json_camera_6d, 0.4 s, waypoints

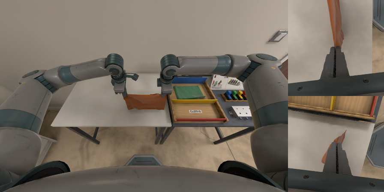R 124 -8 631, 7 46 89, 1 89 -46, 2. L -124 -9 632, -1 47 88, 0 88 -47, 2. Base. Head 0 52. Camera 688, 0 -61 -79
{"right": {"position": [0.124, -0.008, 0.631], "rotation": [0.998, -0.043, -0.053, 0.014, 0.887, -0.462], "gripper": 0.002}, "left": {"position": [-0.124, -0.009, 0.632], "rotation": [1.000, 0.006, 0.003, -0.004, 0.882, -0.471], "gripper": 0.002}, "base": [0.000, 0.000, 0.000], "head": [-0.001, 0.907]}

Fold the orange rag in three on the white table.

{"right": {"position": [0.124, -0.008, 0.634], "rotation": [0.998, -0.043, -0.053, 0.013, 0.887, -0.462], "gripper": 0.000}, "left": {"position": [-0.124, -0.010, 0.635], "rotation": [1.000, -0.003, 0.010, 0.007, 0.886, -0.463], "gripper": 0.000}, "base": [-0.026, 0.000, 0.000], "head": [0.014, 0.906]}
